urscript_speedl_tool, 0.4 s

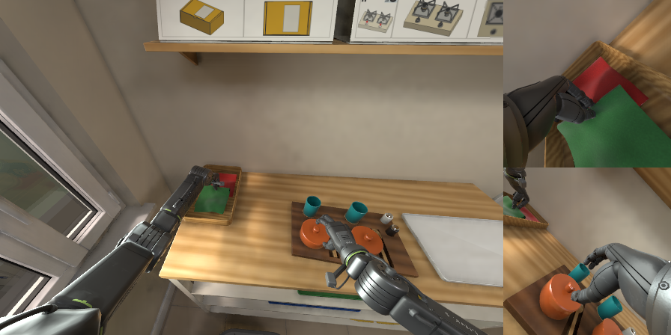R 225 510 255, -5 88 47, -9 -47 88, 52, tips 12 7 105, 20 72 105, 5 72 105, -9 34 55, -18 33 50. L -175 634 555, 0 100 0, -10 0 -100, 0, tips 12 -32 105, 20 -42 106, 4 -45 107, -9 -36 47, -18 -35 43. Base. Head 4 42. Camera 1529, 0 67 74, 100 0 0

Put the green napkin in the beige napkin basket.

speedl(in_tool([0.000, 0.000, 0.000, 0.00, 0.00, 0.00]), a=5) # right
rq_move(89) # right
set_thumb([0.000, 0.000, 0.000]) # right
set_index([0.000, 0.000, 0.000]) # right
set_middle([0.000, 0.000, 0.000]) # right
set_ring([0.000, 0.000, 0.000]) # right
set_little([0.000, 0.000, 0.000]) # right
speedl(in_tool([0.000, -0.016, 0.000, 0.00, 0.00, 0.00]), a=5) # left
rq_move(255) # left
set_thumb([0.000, 0.000, 0.000]) # left
set_index([0.000, 0.000, 0.000]) # left
set_middle([0.000, 0.000, 0.000]) # left
set_ring([0.000, 0.000, 0.000]) # left
set_little([0.000, 0.000, 0.000]) # left
set_base([0.000, 0.000, 0.000])
set_head([0.00, 0.00])
